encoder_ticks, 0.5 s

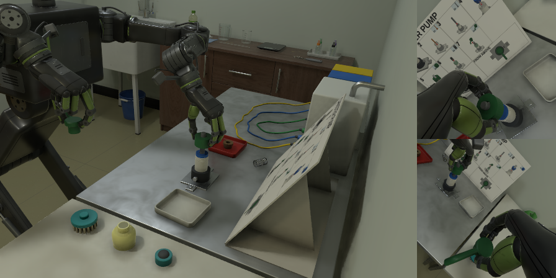R joints 69 75 -42 144 -99 88 -129, 341 -232 224, -1 0 -100, 97 26 -1, 31, tips 15 23 125, 24 68 126, 6 69 125, -10 43 56, -22 42 51. L joints 87 21 -87 95 53 -79 72, 546 13 131, 0 0 -100, -100 8 0, 37, tips 14 -20 124, 23 -73 125, 6 -71 125, -10 -43 56, -22 -42 51. Torso joints 375. Base. Camera 910 -747 563, -37 81 -46, 89 45 7
2833,2901,1572,3685,917,3045,575,31,15,23,125,24,68,126,6,69,125,-10,43,56,-22,42,51,3040,2287,1054,3133,2646,1145,2872,37,14,-20,124,23,-73,125,6,-71,125,-10,-43,56,-22,-42,51,375,0,0,2048

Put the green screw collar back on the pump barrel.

2833,2900,1572,3685,917,3046,576,16,17,41,120,23,59,123,6,61,122,-10,43,56,-22,42,51,3027,2210,1053,3083,2606,984,3094,23,16,-43,118,23,-60,123,5,-61,122,-11,-42,56,-22,-42,51,375,0,0,2048
